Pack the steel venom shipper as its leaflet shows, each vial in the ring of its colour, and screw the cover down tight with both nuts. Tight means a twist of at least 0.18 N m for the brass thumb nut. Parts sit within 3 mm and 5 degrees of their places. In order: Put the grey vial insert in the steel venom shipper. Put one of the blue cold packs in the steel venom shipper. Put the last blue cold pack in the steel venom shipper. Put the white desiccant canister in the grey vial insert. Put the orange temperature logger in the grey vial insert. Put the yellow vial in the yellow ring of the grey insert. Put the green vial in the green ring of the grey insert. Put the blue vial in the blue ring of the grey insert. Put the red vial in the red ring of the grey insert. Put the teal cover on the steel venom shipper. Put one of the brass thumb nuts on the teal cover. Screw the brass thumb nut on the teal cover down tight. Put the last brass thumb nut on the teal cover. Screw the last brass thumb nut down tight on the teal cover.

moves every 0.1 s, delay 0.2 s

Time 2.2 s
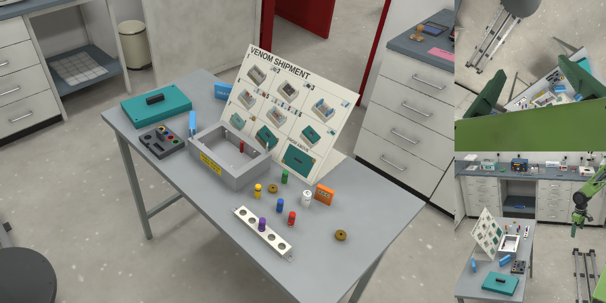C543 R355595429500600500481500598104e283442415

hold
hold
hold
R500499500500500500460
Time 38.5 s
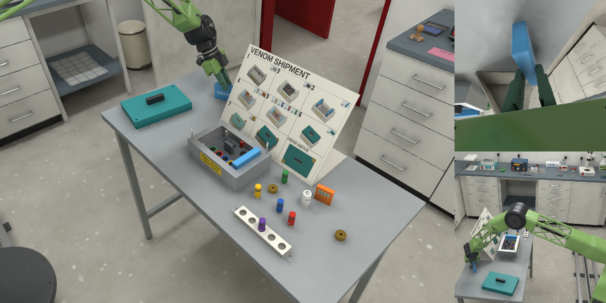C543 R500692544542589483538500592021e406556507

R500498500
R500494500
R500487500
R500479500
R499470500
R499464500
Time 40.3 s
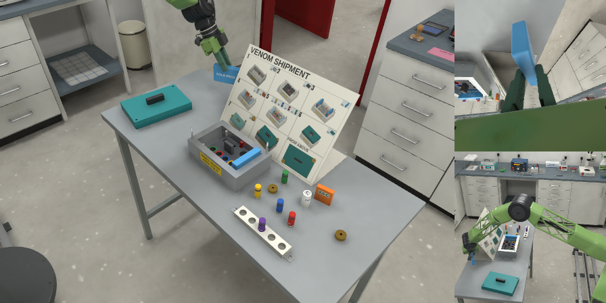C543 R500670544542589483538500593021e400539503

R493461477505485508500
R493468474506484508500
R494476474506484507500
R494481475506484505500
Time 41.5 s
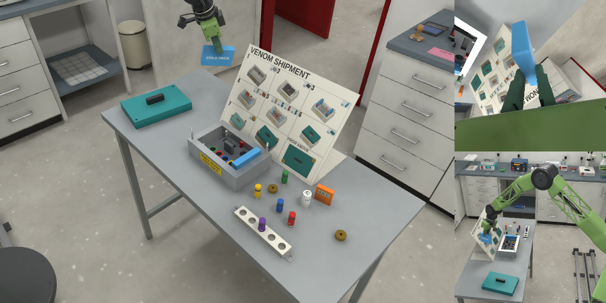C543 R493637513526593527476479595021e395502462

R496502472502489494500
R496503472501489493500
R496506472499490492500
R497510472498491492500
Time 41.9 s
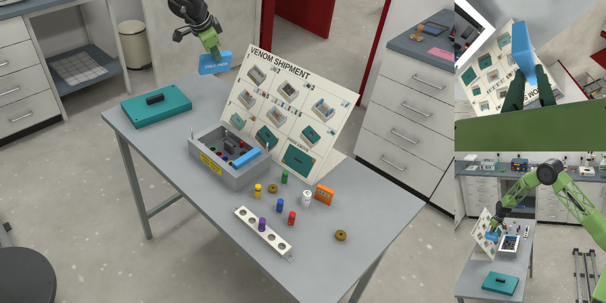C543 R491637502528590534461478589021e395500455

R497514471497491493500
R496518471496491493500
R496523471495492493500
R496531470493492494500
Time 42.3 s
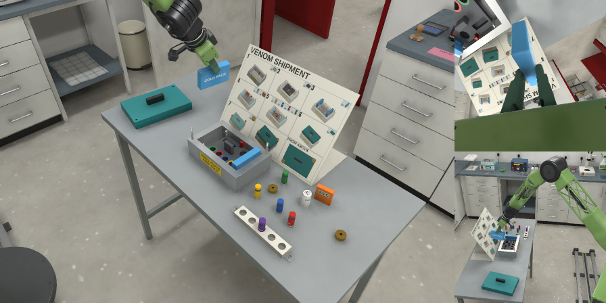C543 R490641490533587537447485583021e396498447

R496539471492493496500
R496544478494495499500
R496544486495496501500
R498536493
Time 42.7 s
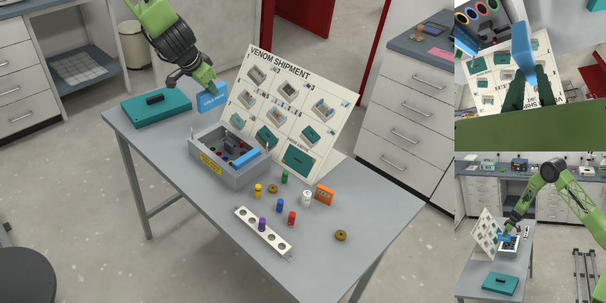C543 R488657476537587532436498577021e404506442

R499526497498499501500
R499515498
R500507499500500501500
R500502500
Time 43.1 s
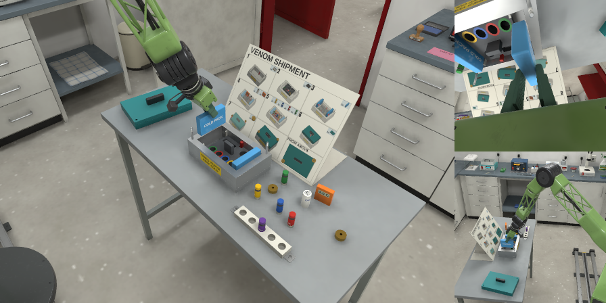C543 R487670474534589530434500575021e409513443

hold
hold
hold
hold
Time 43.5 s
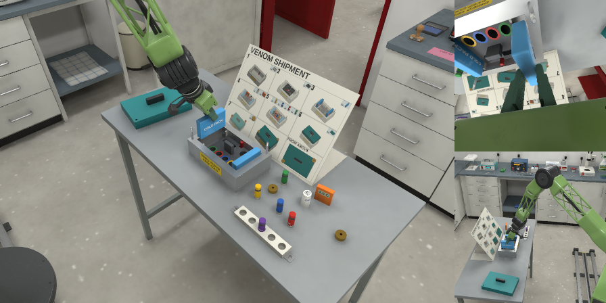C543 R487672473533589530434500575021e411515443

R500500500
R500501500
R500504500
R500507500
R500510500
R500512500
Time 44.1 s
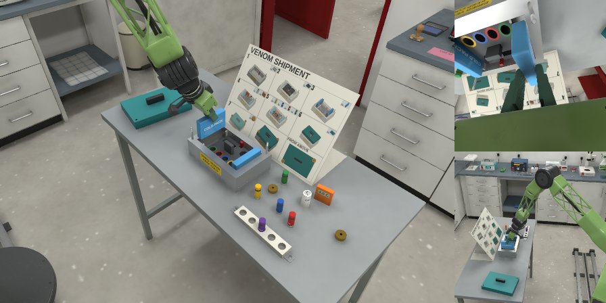C543 R487673473533589530434500575021e411515443

R500514500
R500516500
R500518500
R500518500500500499500
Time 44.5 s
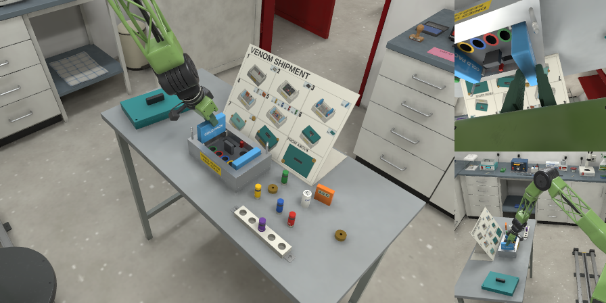C543 R487678474533589530434500575021e414519443

R500515500
R500511500
R500507500
R500504500
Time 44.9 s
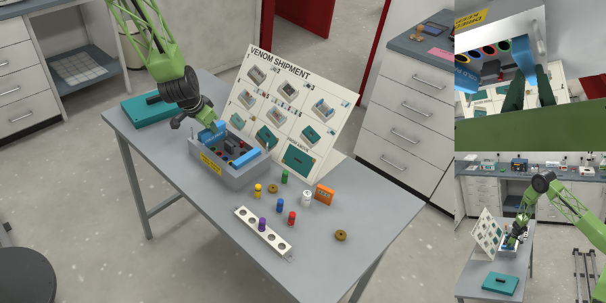C543 R487685474534589530434500575021e417525444

hold
hold
R500501500500500500515
R500501500500500500506
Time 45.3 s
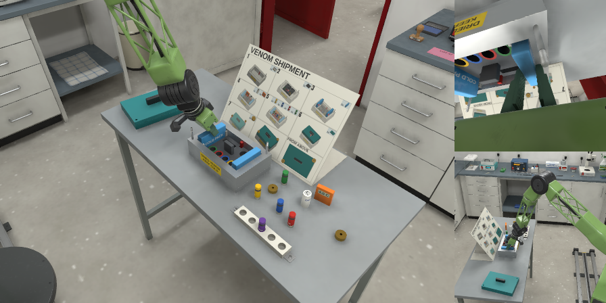C543 R487687474534589530434500575021e418526444

hold
hold
hold
hold
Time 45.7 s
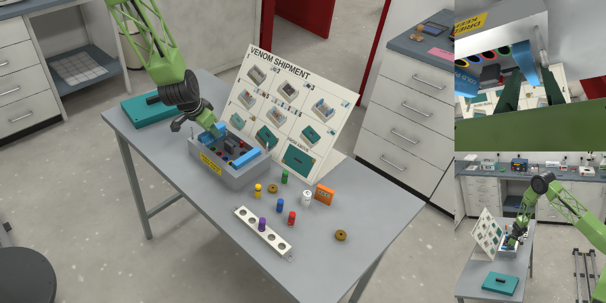C543 R487687473534589530434500575036e418526444

hold
R500498500
R500497500
R500492500
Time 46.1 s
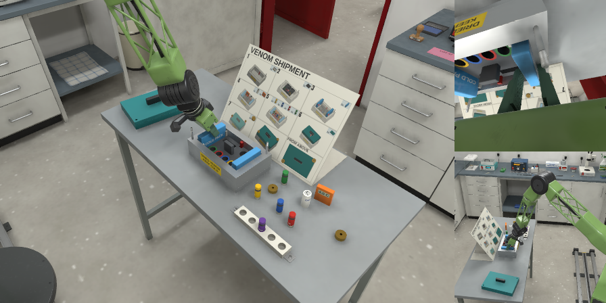C543 R487688474534589530434500575027e418526445

R501486499
R506481493500502500500
R514481485500504501500
R525485473500506501500
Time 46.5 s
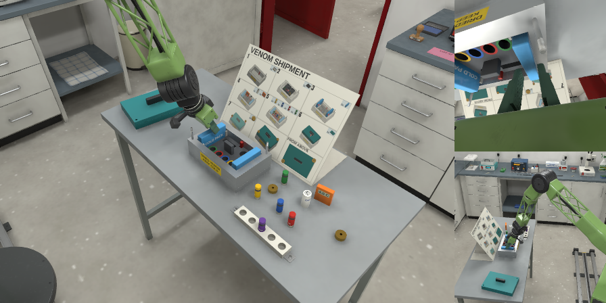C543 R488683473534589530434500575027e417524444

R533489463500507500500
R539493457500509500500
R543495454500510500500
R544498453500510500500
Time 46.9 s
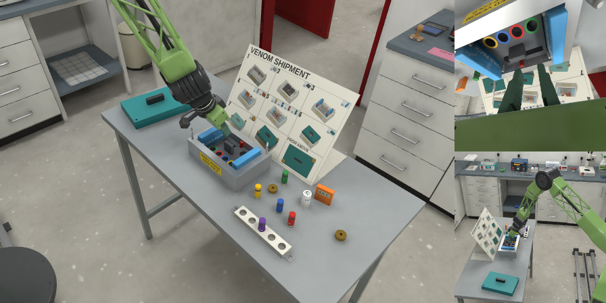C543 R499677460536589526441500581027e416521437

R544500453500510500500
R544502454500510499500
R545502454499510499500
R545504455500510499500
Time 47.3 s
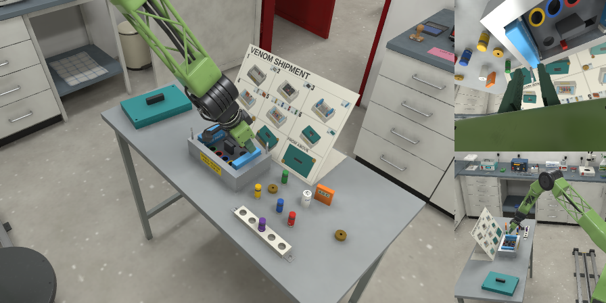C543 R520677438540589520455500590027e423530421

R545507456500510499500
R543511459500509499500
R541512464500508498500
R533514474500506498500
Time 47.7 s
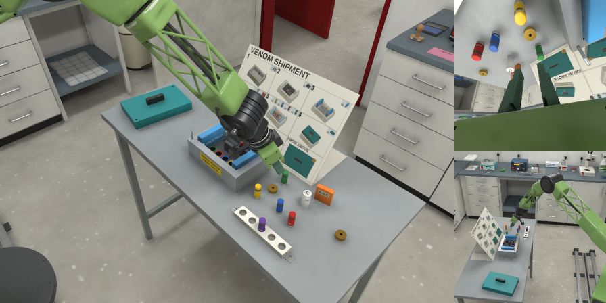C543 R539679419543589515468500595027e430542411

R523514484500504499500
R512509494
R505505499
hold
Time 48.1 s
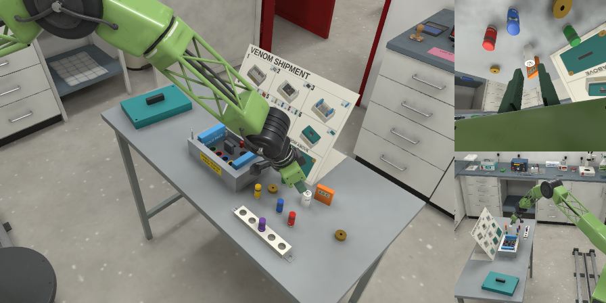C543 R550685411544589512474500597027e434552407

hold
hold
hold
hold
R501501500500500500513
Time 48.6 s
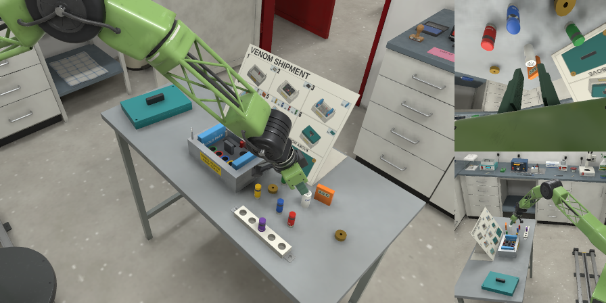C543 R550685411545589512474500597027e434554407

R502504500
R505511501
R509517503501501500500
R511520503
R511520503
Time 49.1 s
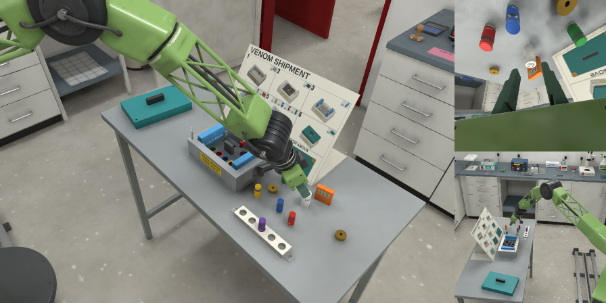C543 R551687411545589512474500597040e435556407

R509517502
R507514502
R504508501
R502504501
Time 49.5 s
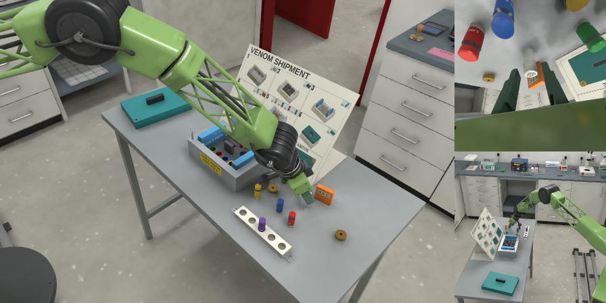C543 R556695413545589512475499597040e438566408

hold
hold
R500500500500500500460
hold
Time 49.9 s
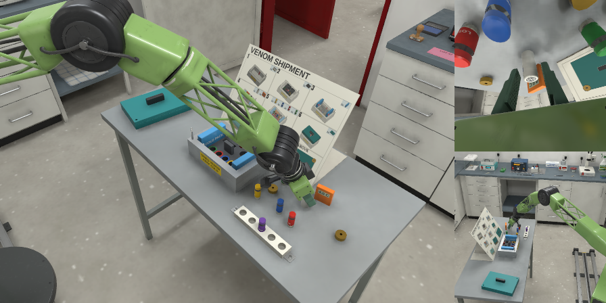C543 R557698413545589512475499597040e439568408

hold
hold
hold
hold
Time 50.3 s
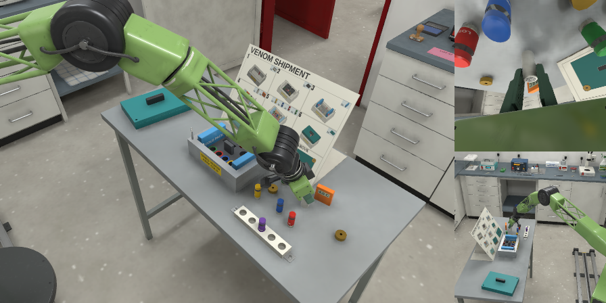C543 R557698413545589512475499597023e439568408

hold
R500497500
R500494500
R500486500
R499477501
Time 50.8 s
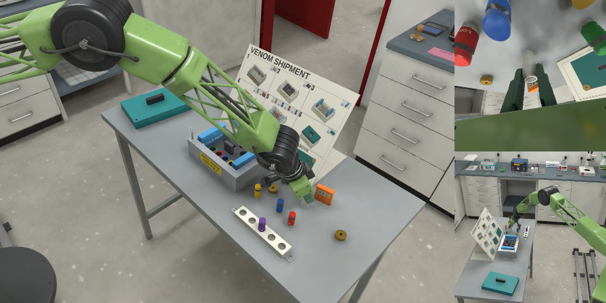C543 R557697413545589512475499597022e439568408

R496467504500499500500
R492465507500497500500
R492473508
R493485506500498500500
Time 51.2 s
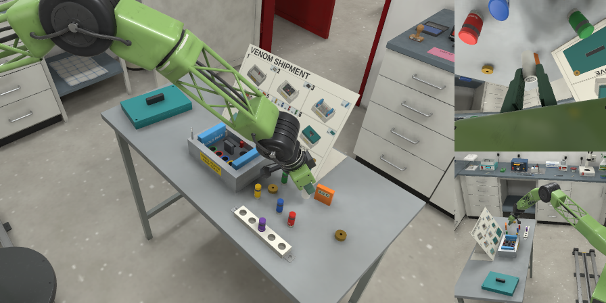C543 R556686414545588513474499597022e437561409

R497494504
hold
hold
hold
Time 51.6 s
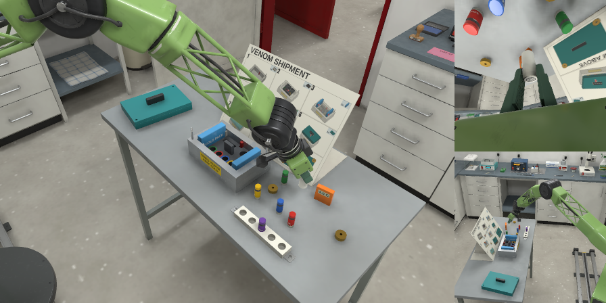C543 R553680416545588514472500596022e434553410

hold
R498497502500499500500
R494493506500498500500
R484483516500495500500
R473475528500492500500
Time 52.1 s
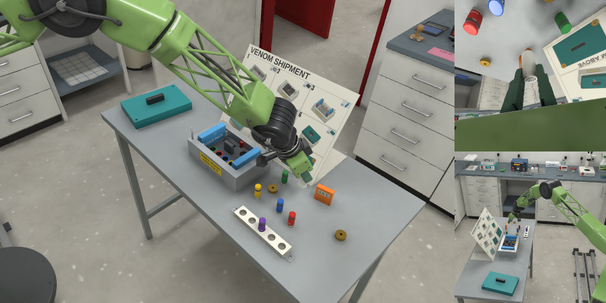C543 R553679417545588514471500596022e434552410

R463474537500489500500
R458479543500487501500
R456487546500486501500
R455493546500486501500
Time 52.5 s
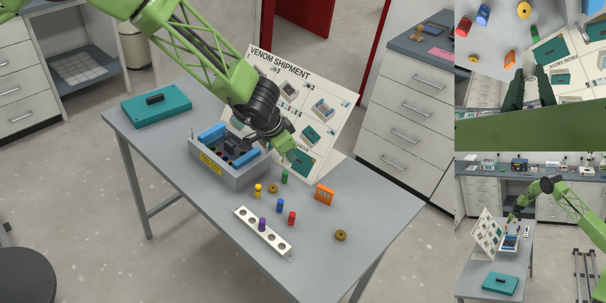C543 R540670430543588520459500591022e428539415

R455502546500486501500
R457511543500486501500
R467521534500489500500
R478529522500493500500
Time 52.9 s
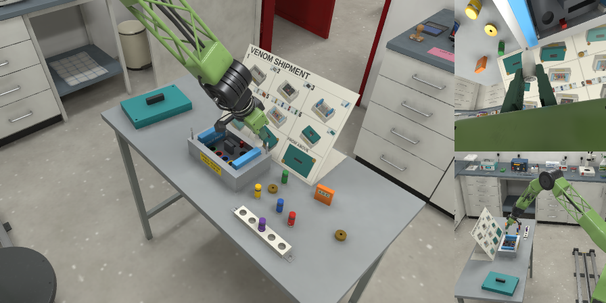C543 R521668449538588527441500581022e421527424

R490532511
R497528503
R499518500501499500500
R500509500
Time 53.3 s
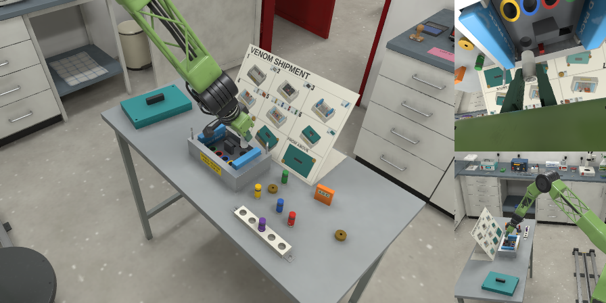C543 R513681457535588530434500575022e423532430

R500502500500500500500
hold
hold
hold
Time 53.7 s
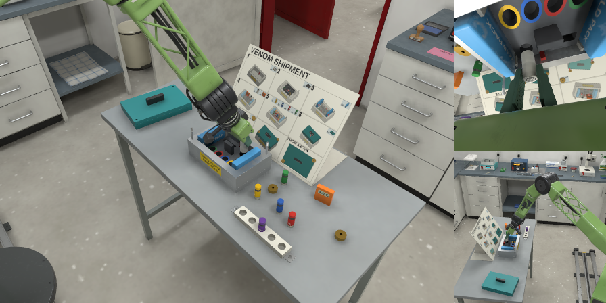C543 R513683457535588531434500575022e424533430

hold
R500501500
R500502499
R500505499
R499508499
R499511499500500501500
R500512499
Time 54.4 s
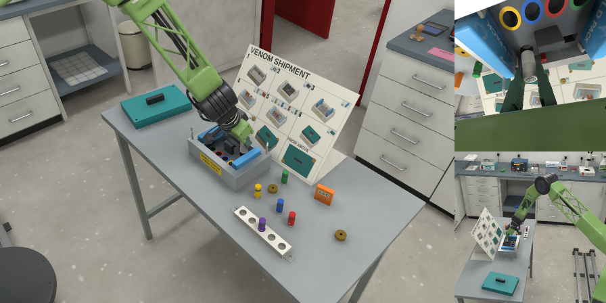C543 R513684457535588531434500575022e425534430

R500512500
R500511500
R500508500
hold
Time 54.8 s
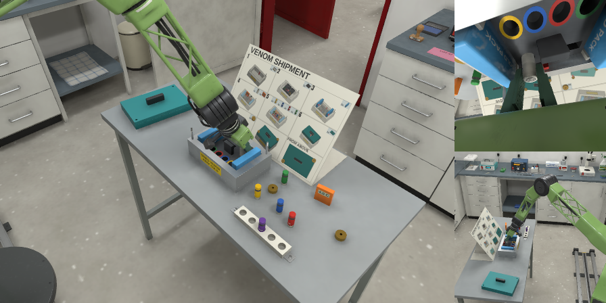C543 R513689457534589531434499575022e427538430

R500501500
hold
hold
R500501500500500500515
R500501500500500500506
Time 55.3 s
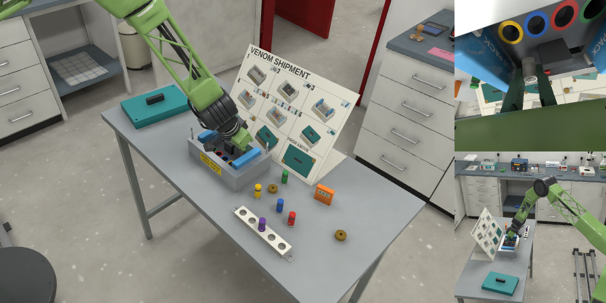C543 R513691457535589531434500575022e427539430

hold
hold
hold
hold
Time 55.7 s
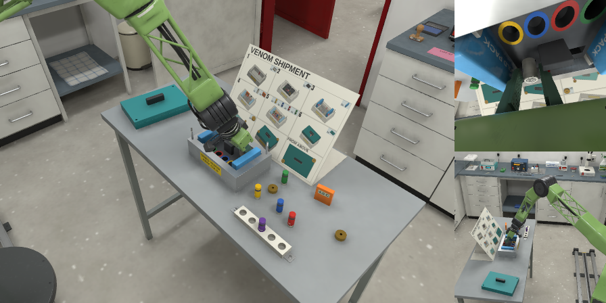C543 R513692457535589531434500575029e427539430

hold
R500499500
R500495500
R500488500
R500481500499499500500
R501474499498499499500
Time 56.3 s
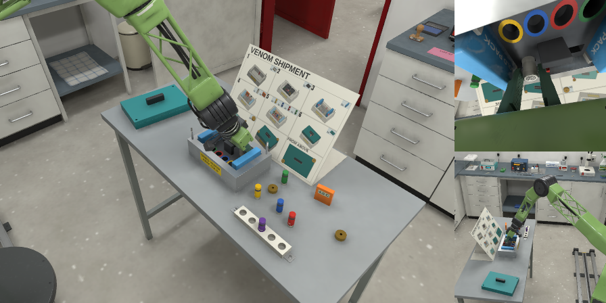C543 R513690457535589531434500575028e427539430

R504471497495496498500
R509473493491492496500
R513478490487489494500
R514484489486488494500
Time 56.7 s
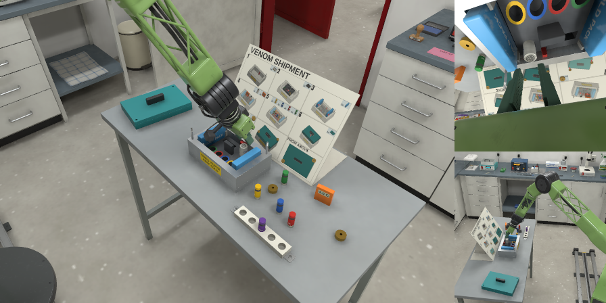C543 R515678455536590527429507570028e422530430

R515487489486487495500
R516490488485486495500
R517491487485485494500
R521492485483480494500
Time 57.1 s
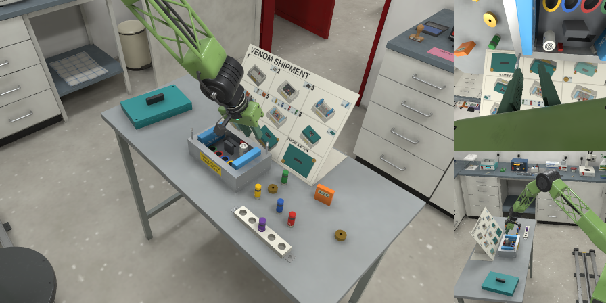C543 R520672451538591517420524555028e421528431

R527494481481474495500
R531496478480470496500
R533499476479467496500
R535503475479466498500
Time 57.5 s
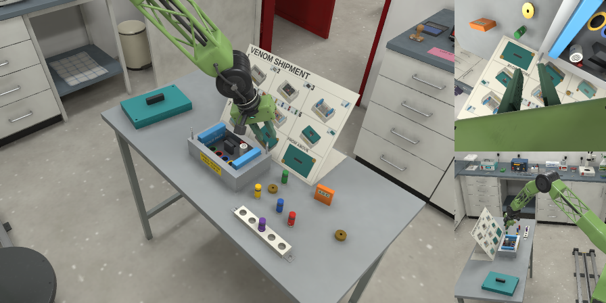C543 R531669444542591507410540517028e422529431

R535506475478467500500
R535510474476468502500
R535513473474470503500
R535519472473473505500
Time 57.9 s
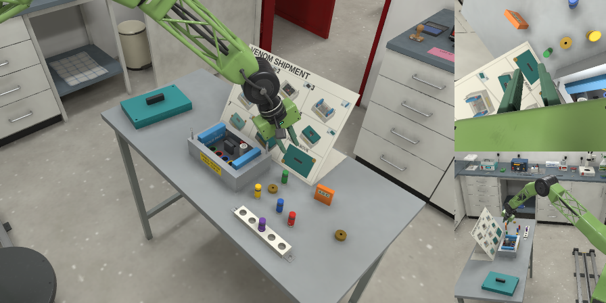C543 R545671433542591499417538460028e428539427

R534524472473477505500
R528525477478484504500
R521524483486491503500
R512517490493496501500
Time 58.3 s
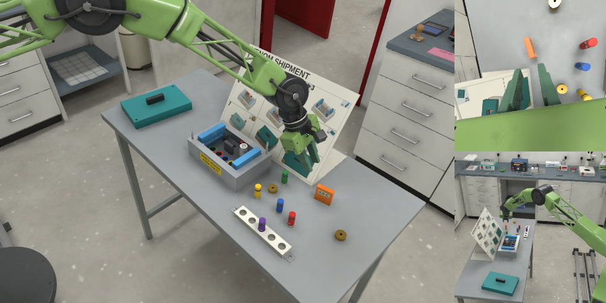C543 R560679421539590479438508422028e436559427

R505510495
hold
hold
R501500501500500500500
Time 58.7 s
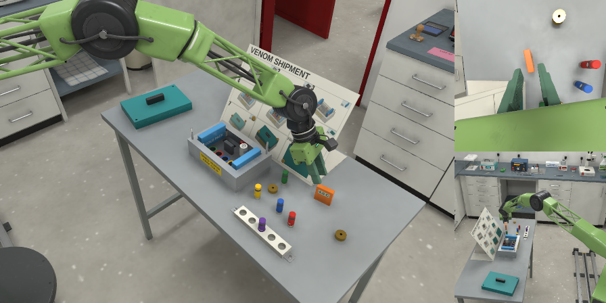C543 R564685418538589473443500418028e440572427

hold
R500500500
hold
hold
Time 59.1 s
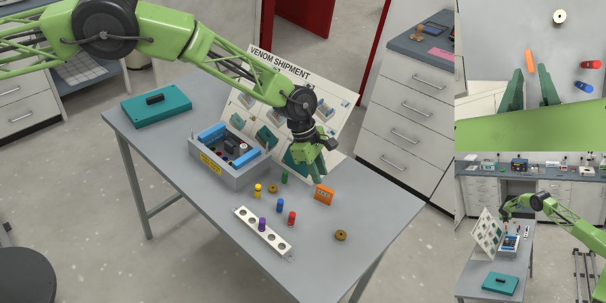C543 R564685418538588473443500418028e440572427

hold
R501502500
R502504499
R504511497
R507517495
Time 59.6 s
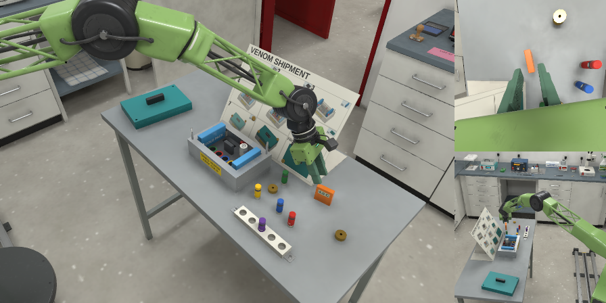C543 R565686418538588473443500418028e440573427

R509522494
R509521494
R508517495500500499500
R506514496
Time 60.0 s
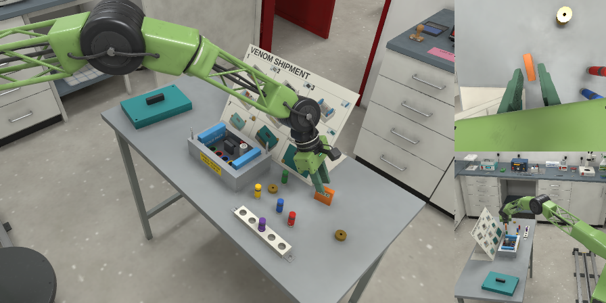C543 R568694415538589473443500418028e442583425

R503509498
R502504499
hold
hold
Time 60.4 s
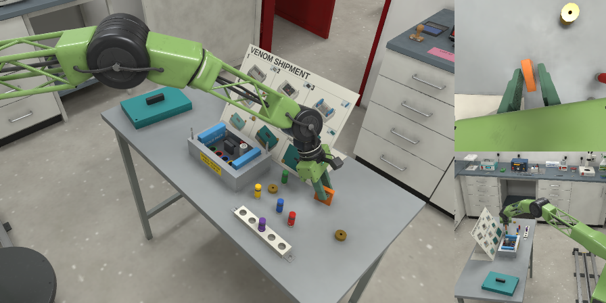C543 R570698414539588473443500418028e443588425

R500500500500500500471
hold
hold
hold
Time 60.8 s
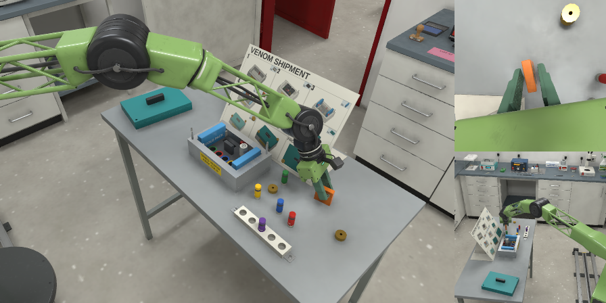C543 R570698414539588473443500418024e443589425

hold
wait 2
R500497500
R500494500
R500486500
